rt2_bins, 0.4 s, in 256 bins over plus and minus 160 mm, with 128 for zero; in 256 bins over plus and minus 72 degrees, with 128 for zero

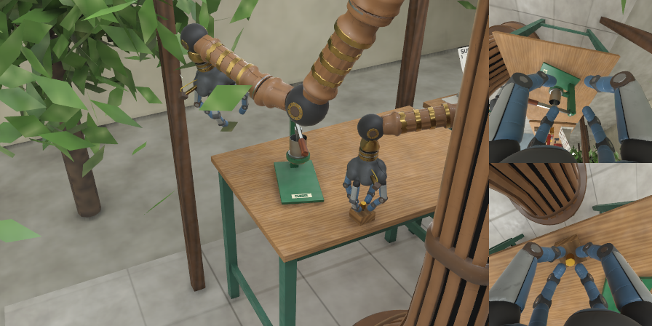R 315 41 842, 0 0 -100, 95 30 0, 34, tips 0 -27 179, 27 0 179, 0 27 179, -27 0 179. L 670 338 1118, 2 -33 -95, 67 71 -23, 80, tips 0 50 179, 50 -1 179, 0 -50 179, -50 0 179. Base. Camera -641 1019 1854, 74 -41 -54, -51 -86 -4

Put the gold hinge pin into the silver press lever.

0 128 128 128 128 128 128 224 128 133 128 122 128 128 128 123 128 134 128 128 128 128 128 128 128 128 150 128 128 128 128 128 128 128 128 128 128 128 128 128 128 128
